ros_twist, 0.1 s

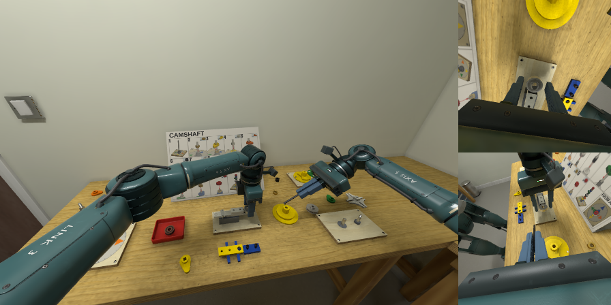R 500 -242 964, -12 81 -58, 99 14 -1, 4. L 516 -76 884, 0 0 -100, -99 -14 0, 44. Base. Camera 121 -1 1311, 89 -1 -46, -1 -100 0

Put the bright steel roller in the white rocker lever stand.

right_twist: {linear: {x: 0.000, y: 0.000, z: 0.000}, angular: {x: 0.00, y: 0.00, z: 0.00}}
right_gripper: {position: 0.000}
left_twist: {linear: {x: 0.000, y: 0.001, z: 0.079}, angular: {x: 0.00, y: 0.00, z: 0.00}}
left_gripper: {position: 0.046}
cmd_vel: {linear: {x: 0.000, y: 0.000}, angular: {z: 0.00}}
